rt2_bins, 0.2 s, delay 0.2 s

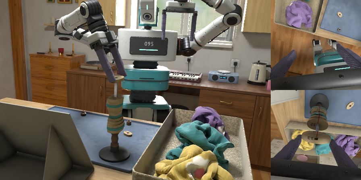R 599 -167 325, 19 39 -90, -90 43 0, 89. L 281 120 455, 0 0 -100, 0 -100 0, 128. Base. Camera 1514 -179 514, -96 8 -25, 7 100 4

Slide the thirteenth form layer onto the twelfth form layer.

0 127 128 125 128 128 128 96 128 128 128 128 128 128 0 128 128 128
